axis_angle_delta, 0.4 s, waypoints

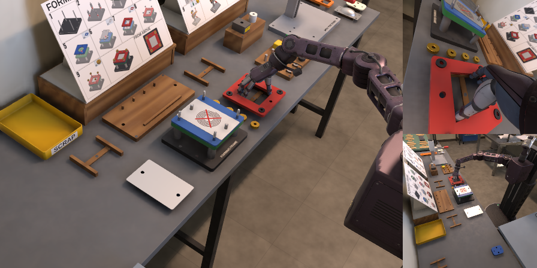R 576 -361 29, -3 -1 -100, 66 75 -3, 81, tips 11 -5 104, 18 87 105, 4 100 102, -8 87 102, -15 27 56. Base. Camera 71 887 1080, 35 -63 -69, -81 -57 11

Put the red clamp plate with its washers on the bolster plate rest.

position: 0.0 0.0 -0.1; rotation: -0.34 -0.93 -0.15 0.1; thumb: 0.5 -0.2 0.0; index: 0.0 -0.4 0.1; middle: 0.0 -0.2 0.2; ring: -0.2 -0.1 0.0; little: 0.0 0.1 -0.3
base: 0.0 0.0 0.0
